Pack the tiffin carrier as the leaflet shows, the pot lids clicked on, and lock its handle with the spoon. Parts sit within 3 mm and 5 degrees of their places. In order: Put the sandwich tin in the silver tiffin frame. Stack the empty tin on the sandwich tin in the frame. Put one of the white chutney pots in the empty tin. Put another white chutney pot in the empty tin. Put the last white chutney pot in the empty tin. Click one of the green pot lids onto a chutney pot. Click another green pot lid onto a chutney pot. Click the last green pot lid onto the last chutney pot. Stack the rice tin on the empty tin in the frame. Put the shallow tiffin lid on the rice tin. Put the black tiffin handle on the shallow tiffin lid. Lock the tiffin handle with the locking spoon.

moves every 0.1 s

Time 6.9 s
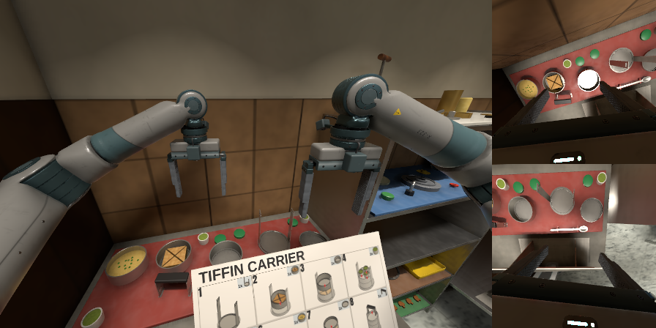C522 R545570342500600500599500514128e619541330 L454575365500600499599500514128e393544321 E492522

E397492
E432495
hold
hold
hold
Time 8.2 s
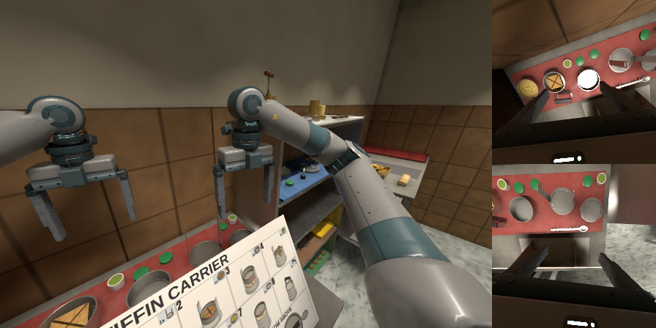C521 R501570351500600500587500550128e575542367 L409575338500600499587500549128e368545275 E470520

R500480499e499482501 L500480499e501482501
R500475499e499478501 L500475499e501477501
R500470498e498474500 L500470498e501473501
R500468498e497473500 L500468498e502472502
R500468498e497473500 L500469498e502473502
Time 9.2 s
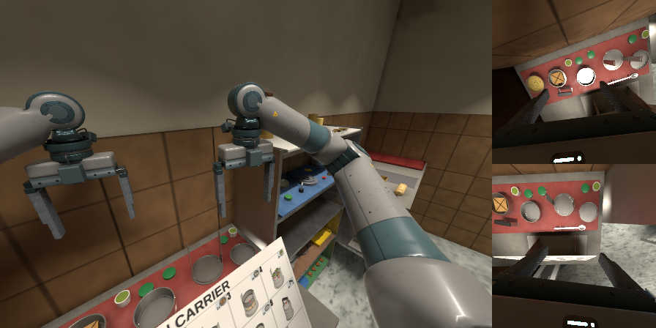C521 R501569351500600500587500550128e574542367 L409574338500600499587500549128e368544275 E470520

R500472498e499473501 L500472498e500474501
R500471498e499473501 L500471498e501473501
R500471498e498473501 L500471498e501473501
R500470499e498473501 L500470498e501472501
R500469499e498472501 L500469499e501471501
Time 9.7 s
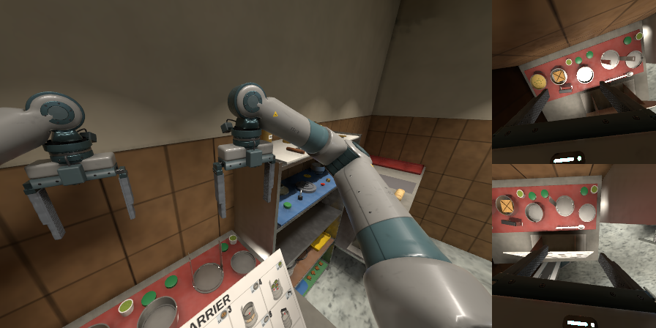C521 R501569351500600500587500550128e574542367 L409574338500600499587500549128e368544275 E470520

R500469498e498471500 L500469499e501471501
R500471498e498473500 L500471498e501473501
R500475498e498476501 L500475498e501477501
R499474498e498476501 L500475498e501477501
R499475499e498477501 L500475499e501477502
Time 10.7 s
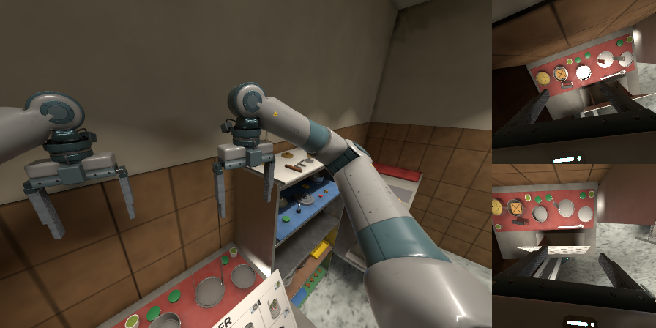C521 R501569351500600500587500550128e574541367 L409574338500600499587500549128e368544274 E470520

R500473498e498476501 L500474498e501475501
R500474498e498476501 L500474498e501476501
R500473498e498476501 L500474498e501476502
R500475498e499476501 L500475498e500476501
R500478498e500477501 L500478498e500477501
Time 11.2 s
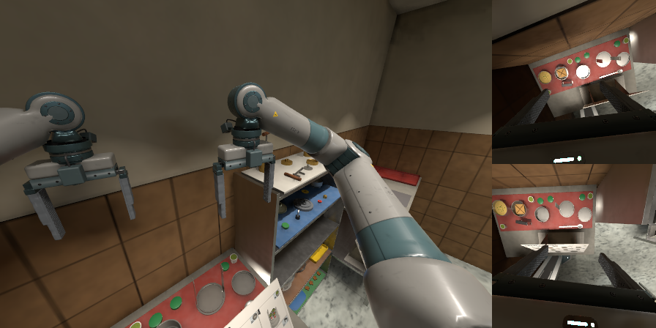C521 R501569350500600500587500550128e574542367 L409574338500600499587500549128e368544274 E470520

R500483498e500482501 L500482498e500482501
R500488498e499488501 L500488499e500488501
L500493499e501495502
R500496499
hold
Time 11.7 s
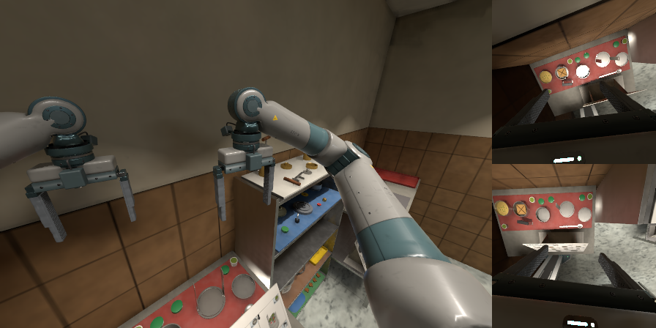C521 R501571350500600500587500550128e575542367 L409576338500600499587500549128e368544274 E470520

hold
hold
hold
L502498498
L506494500502501499500
L514487504504503497500
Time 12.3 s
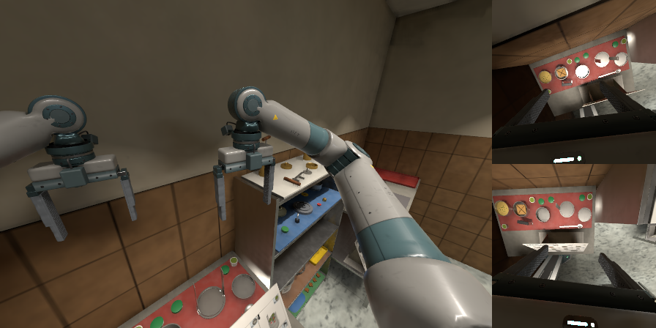C521 R501571350500600500587500550128e575541367 L410575338501600500587499549128e368544275 E470520

L525478508508505495500e508497508
L537468511511507493500e512497512
L549458512514509490500e516496516
L559447511516512488500e520495519
L567437508518514485500e522491519
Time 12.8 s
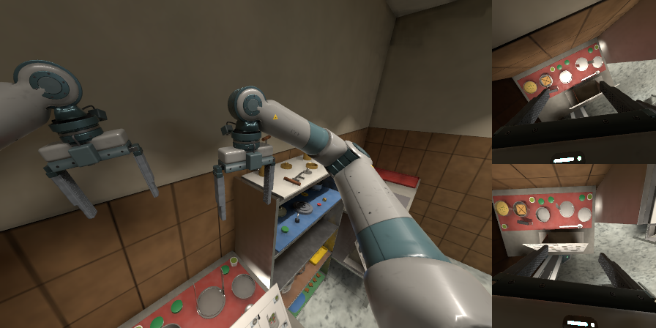C521 R501571350500600500587500550128e575541367 L428559344514598517591481536128e373542279 E470520

L573428503520515483500e525491521
L577420496521516481500e527491521
L578414488522518479500e529492522
L577410479522519478500e531492522
L572407470521520477500e531494521
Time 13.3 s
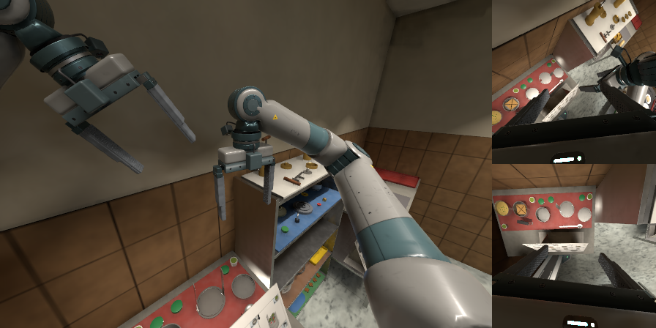C521 R501571350500600500587500550128e575541367 L460526341546581537586449503128e384537287 E470520

L566407462520520476500e532494520
L557409456519519476500e530496518
L547413451518519476500e530496517
L537419449516518477500e529497516
L527427449514517478500e526499514
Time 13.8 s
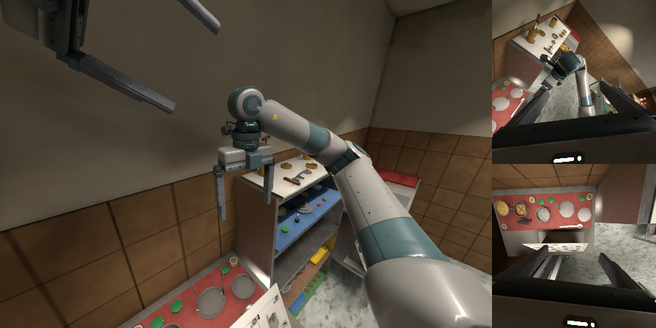C521 R501570351500600500587500550128e574541367 L482490324578550537562429466128e397533295 E470520

L519436452512515480500e523500512
L512447457510513483500e520501510
L507457463508511486500e518501509
L504467471506508489500e513502507
L502478479504506492500
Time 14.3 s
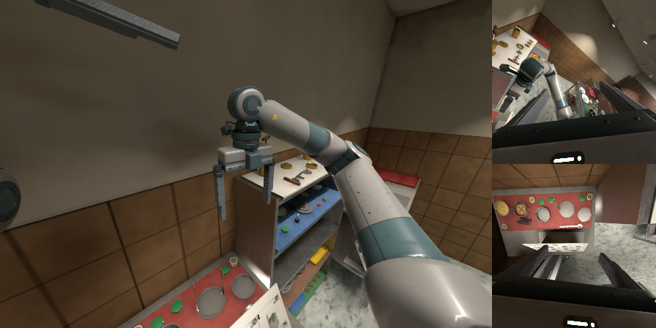C521 R501571351500600500587500550128e574541367 L487470309592528528539423449128e405532298 E470520

hold
L500495493
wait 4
L499499497
L499498495
hold
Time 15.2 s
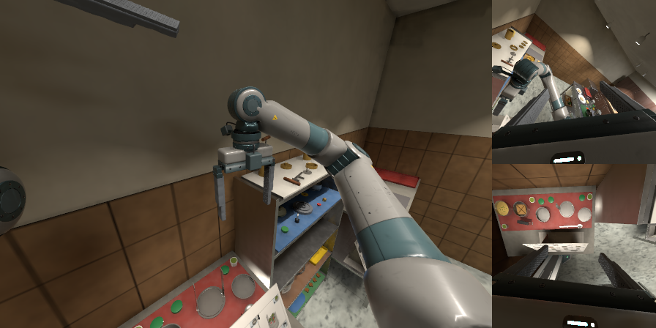C521 R501571351500600500587500550128e575541367 L487469307593525526536423447128e406532299 E470520

hold
hold
hold
E503505
E514526
E530557
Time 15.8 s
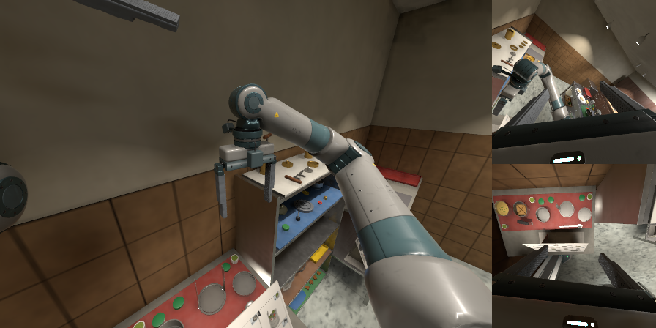C522 R503570351500600500587500549128e577541366 L488468307594525525535423447128e407531300 E471522

E545584
E551595
E545584
E530555
hold
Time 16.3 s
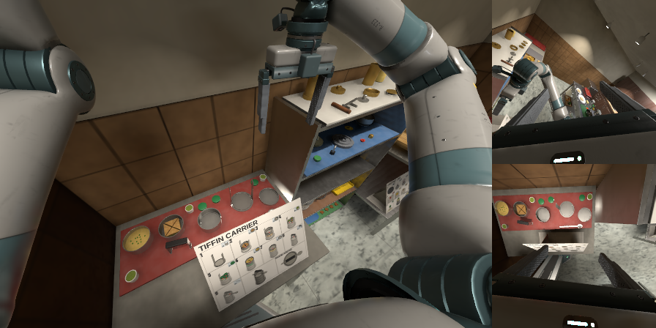C545 R528563349500600500596500529128e604534348 L504461310597525504522423440128e424525321 E483544

hold
hold
hold
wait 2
R495510501500503500500e501502500
R491522504500506500500e503499498
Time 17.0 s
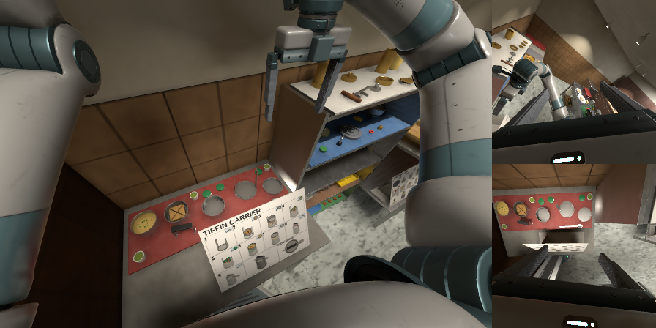C549 R532563349500600500597500525128e608533345 L507460310597525501520423440128e427524324 E485548

R485537508500509500500e503496497
R481547511501512500500e500494498
R478554512501514500500e496502503
R477557513501515500500e490513509
R477558513500515501500e486522512
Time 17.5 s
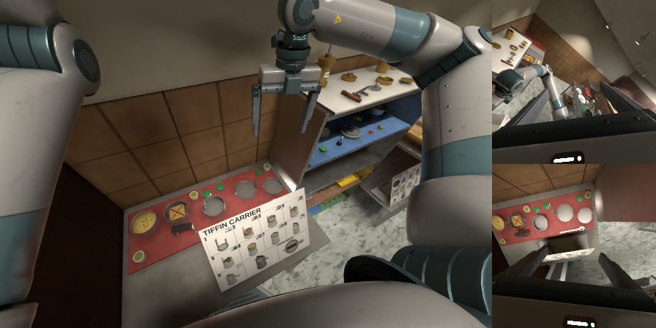C549 R526580353500600500599500510128e607533345 L507460310597525501520423440128e427523324 E485548

R477559514500515501500
R478559515501515501500
R479558516501515500500
R479558515501515500500
R479559514501515500500
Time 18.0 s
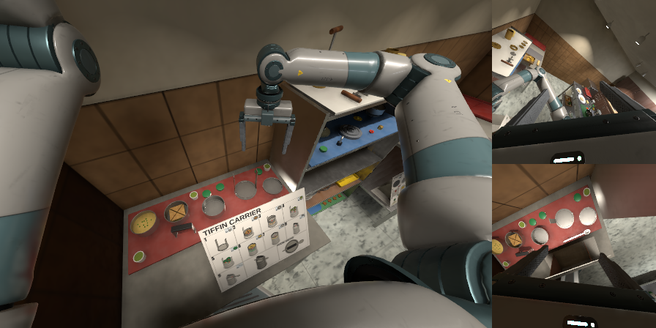C549 R516607361500600500599500486128e600545350 L507460310597525501520423440128e427523324 E485548

R479560513501515501500
R479560514501515501500
R479560514501515501500
R478559515501515500500
R478559515501515500500
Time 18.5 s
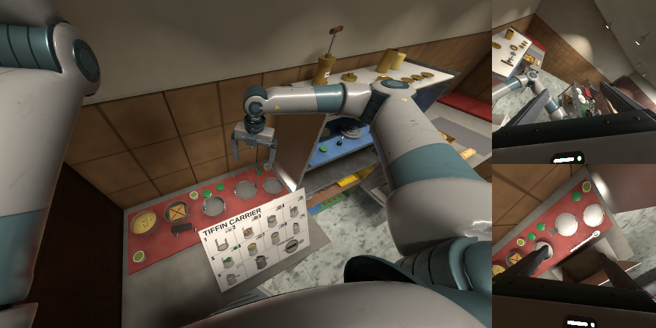C549 R508633367500600500594500465128e592559354 L507460310597525501520423440128e427523324 E485548

R478556514501514500500
R482547511501512501500
R486535508501509501500
R491520504
R496509502501503500500
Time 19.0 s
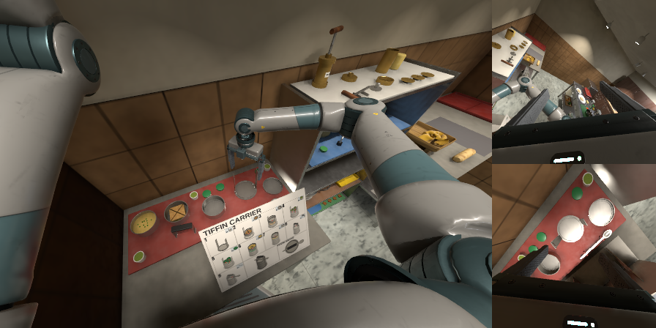C549 R501651372500600500587500450128e584571355 L507460310597525501520423440128e427523323 E485548

hold
hold
hold
R499499498
R494500497500501500500
R484503494500504500500
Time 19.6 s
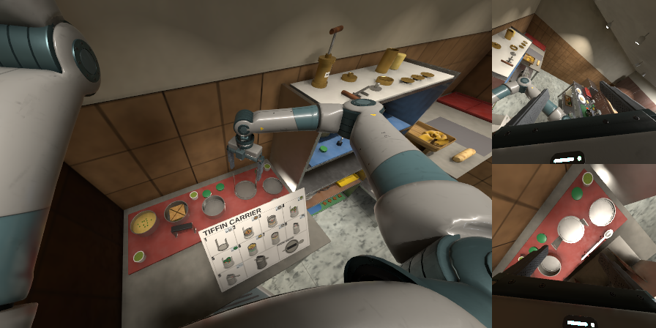C549 R501652372500600501586500449128e583571356 L507460310597525501520423440128e427523324 E485548

R472507490500509500500
R459510487500513500500
R451512485500515500500
R446512483500516501500
R445512482500517501500
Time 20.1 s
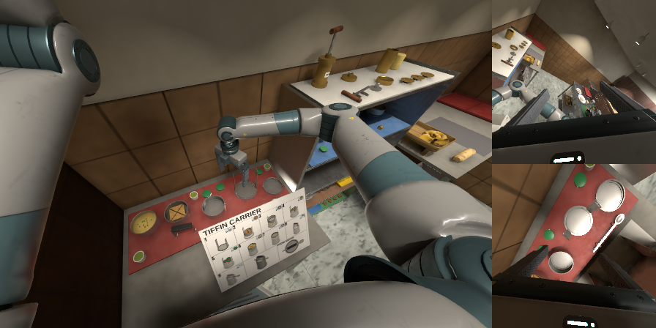C549 R487656369501600500578500437128e568576358 L507460310597525501520423440128e427523323 E485548

R445512482500517501500
R450510484501516500500
R460508488501512500500
R473505491501508501500
R486502495
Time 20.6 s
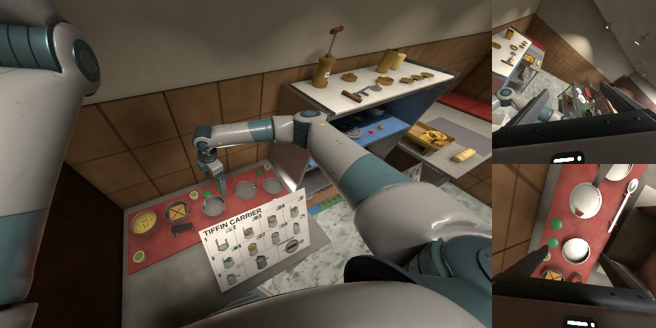C549 R466661363501600500561500421128e550581357 L507460310597525501520423440128e428523324 E485548

R495500498500502501500
hold
hold
hold
hold
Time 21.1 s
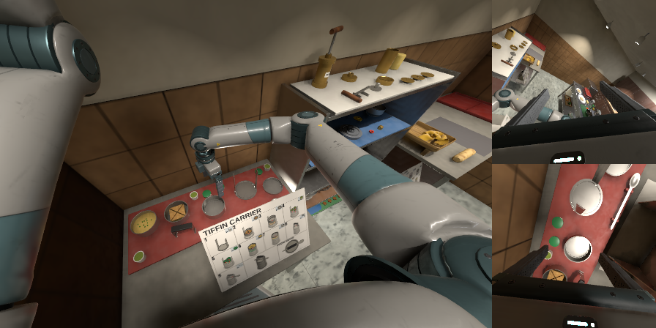C549 R465661362500600500560500420128e549581357 L507460310597525501520423440128e428523324 E485548

hold
R500499498
R500498497
hold
hold
hold
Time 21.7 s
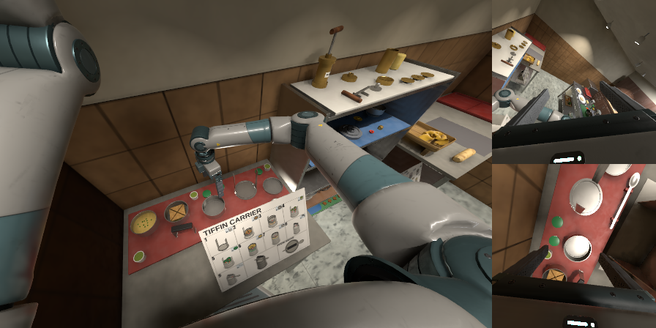C549 R465661362500600500560500420128e549581357 L507460310597525501520423440128e428523324 E485548

hold
R488500495500502500500
R475501491500504500500
R458504486501506500500
R447508483501507500500
R441513480501509500500
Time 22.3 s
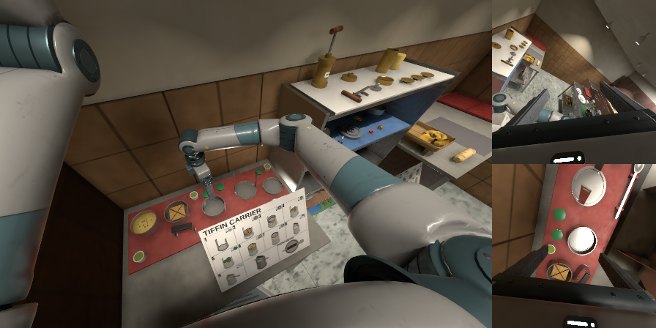C549 R456662359500600500556500417128e537582354 L507460310597525501520423440128e427523323 E485548

R442517480501509500500
R444521480501509500500
R447524482501509500500
R450528481501509501500
R453532481501507501500
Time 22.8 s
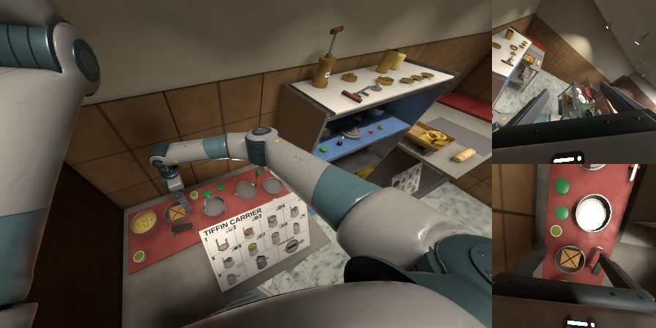C549 R430671351501600500544500410128e513588345 L507460310597525501520423440128e428523324 E485548

R461530484501505501500
R471525488501503501500
R484516493501502501500
hold
L503500499
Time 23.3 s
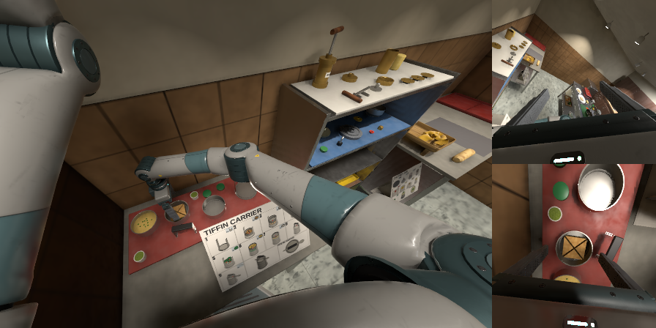C548 R419681347501600501539501408128e501593335 L507460310597525501520423440128e428523324 E485548

hold
hold
hold
hold
hold
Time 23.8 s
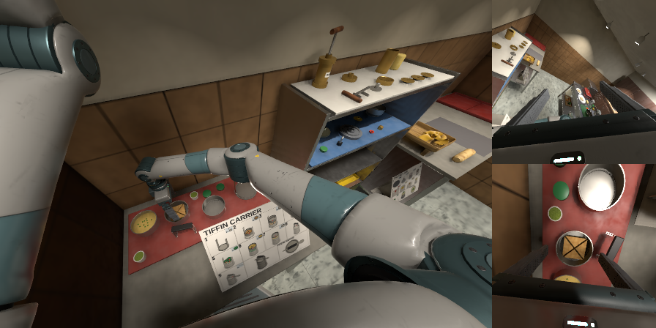C549 R419681347500600501539501408128e501594335 L507460310597525501520423440128e428523324 E485548

hold
hold
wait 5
R501504498
R500511498
R500519497499500500500
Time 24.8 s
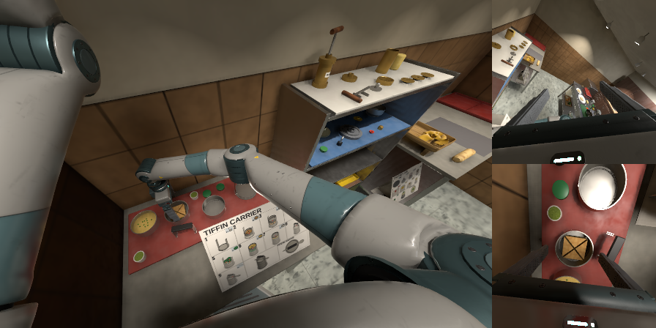C549 R418684347500600501539501408128e500594335 L507460310597525501520423440128e428523324 E485548

R501525497
R501529497
R500530497500501500500
R500525498
R500519499
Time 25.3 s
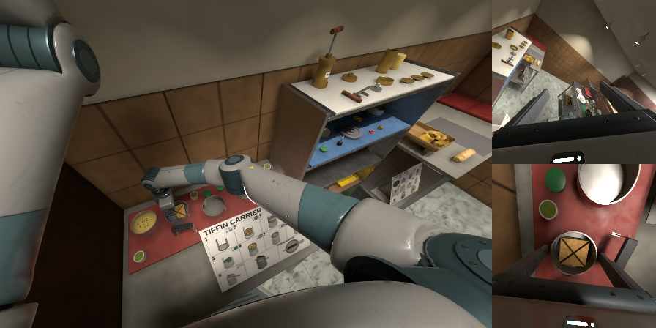C549 R418695346501600500538500407128e497600329 L507460310597525501520423440128e428523324 E485548

hold
R501504499
hold
hold
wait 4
R502498499
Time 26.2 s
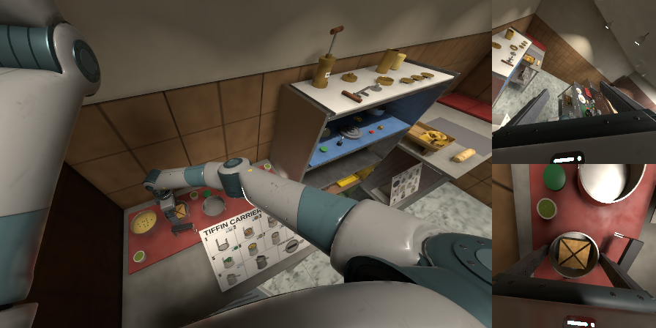C549 R418697346501600500538500407128e496602327 L507460310597525501520423440128e428523324 E485548

hold
hold
hold
R502499499500500500476
hold
hold
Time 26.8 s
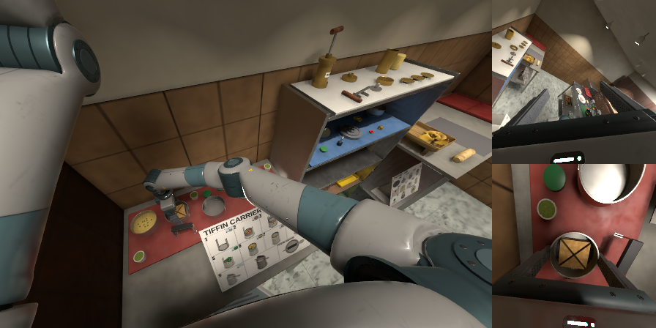C549 R418697346501600500538500407113e496602328 L507460310597525501520423440128e428523324 E485548

hold
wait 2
R502489499
R502479499
R502464500
R504456500500499500500
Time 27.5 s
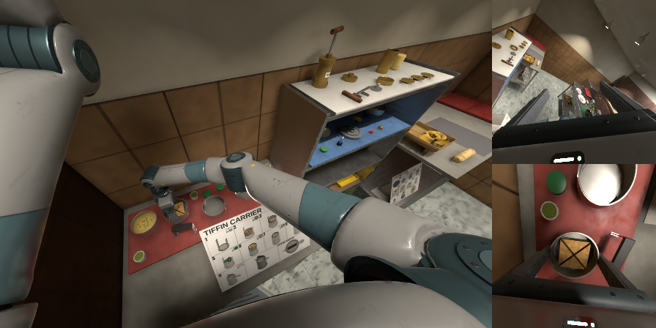C549 R418690346501600500538500407114e498599330 L507460310597525501520423440128e428523324 E485548

R506454501
R509455503500500500500
R514458506500501500500
R519460509500502500500
R527461512499503500500
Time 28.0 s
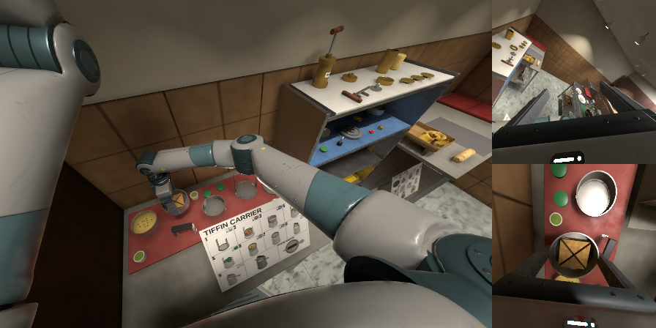C549 R423673349500600501537501407114e505590340 L507460310597525501520423440128e428523324 E485548

R533463515
R539464518499503500500
R544465520
R547468521500503500500
R548472522
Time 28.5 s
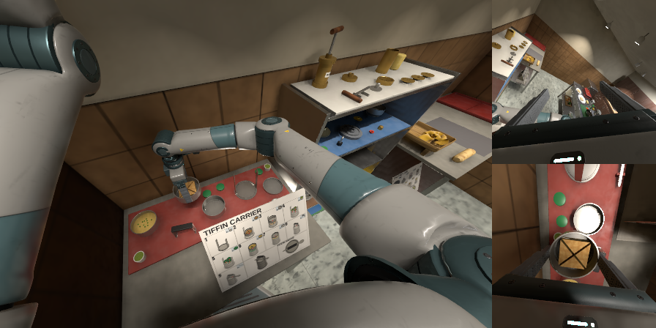C549 R439659357500600501534501406114e522582350 L507460310597525501520423440128e428523324 E485548

R548477521500503499500
R548481521
R546487519500502499500
R544491518500502500500
R542494517500502500500
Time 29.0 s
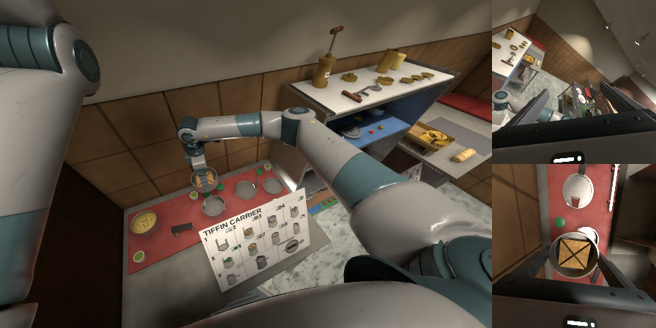C549 R458653365500600501531501405114e541577356 L507460310597525501520423440128e428523323 E485548

R542496518500502500500
R543496518
R544496519499502500500
R545496519
R546497519500502499500
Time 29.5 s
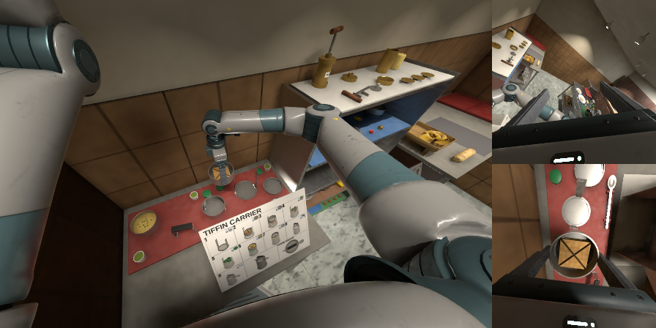C549 R475652372500600500529500404114e558576358 L507460310597525501520423440128e428523323 E485548

R546497519
R545497519500502499500
R546497519
R545497519500502500500
R539498516
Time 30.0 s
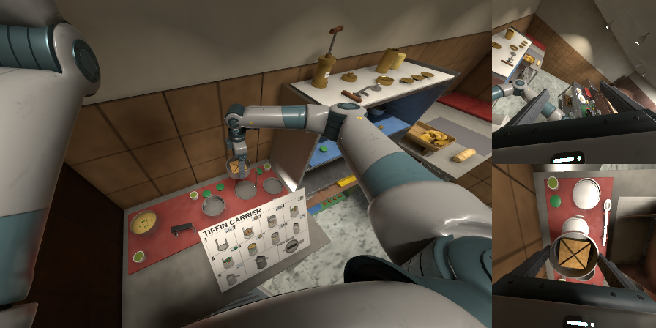C549 R495651382500600500526500404114e575574357 L507460310597525501520423440128e427523323 E485548

R530499511
R518499506
hold
hold
hold
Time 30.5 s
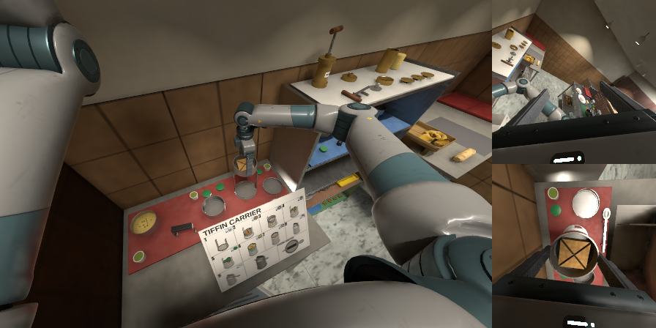C549 R502652384500600500526500403114e581574356 L507460310597525501520423440128e427523323 E485548

hold
hold
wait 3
R498498498
hold
hold
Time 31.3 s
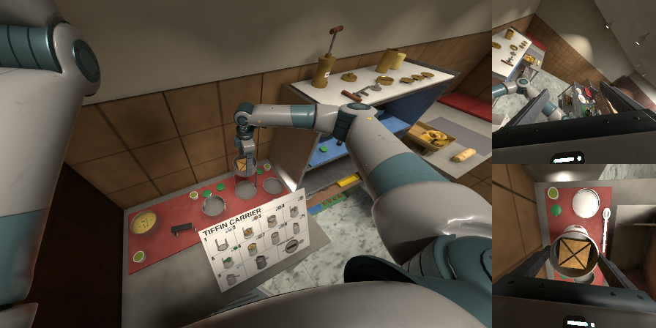C549 R502652384500600500526500403114e581574356 L507460310597525501520423440128e427523323 E485548

R499499498
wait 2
R500499498
R501501497
R501503496
R501505495
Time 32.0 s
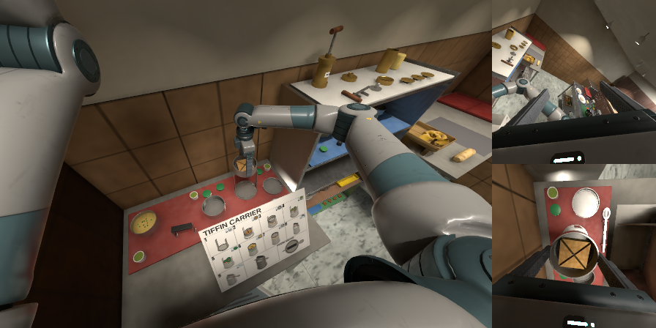C549 R502653384500600500526500403114e581575355 L507460310597525501520423440128e427523323 E485548

R501505496
R501505497500501500500
R501505497
R500505497
R500506497
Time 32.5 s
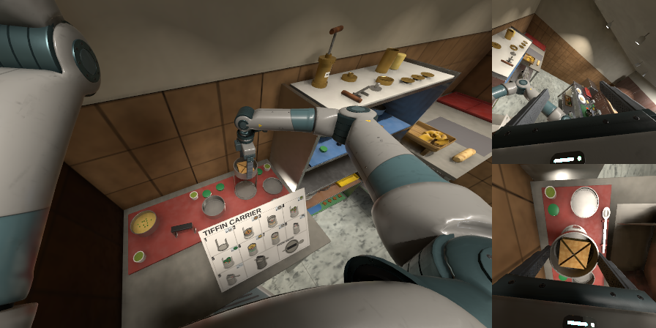C549 R502655383500600500525500403114e582576355 L507460310597525501520423440128e427523323 E485548

R500506498
R500506498
R500505498
R500505498
R500505499
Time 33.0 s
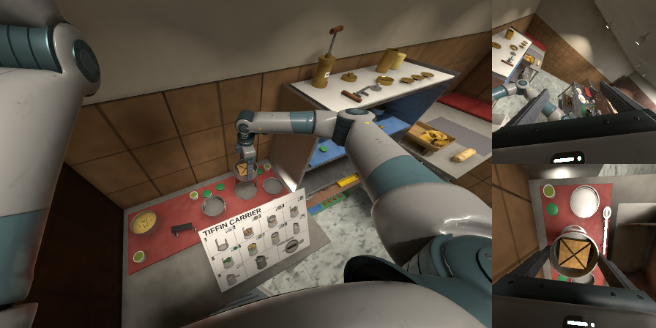C549 R502659382500600500525500403114e582578355 L507460310597525501520423440128e427523323 E485548

R500505499
R500506499
R500506499
hold
hold
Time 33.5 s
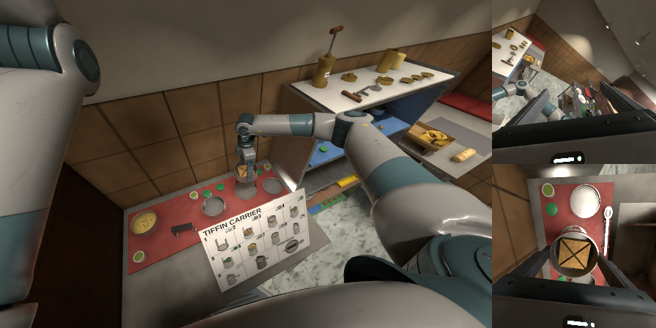C549 R503662383500600500525500403114e582579354 L507460310597525501520423440128e427523323 E485548

R499499498
hold
hold
R500504498
R500510499
R499518499
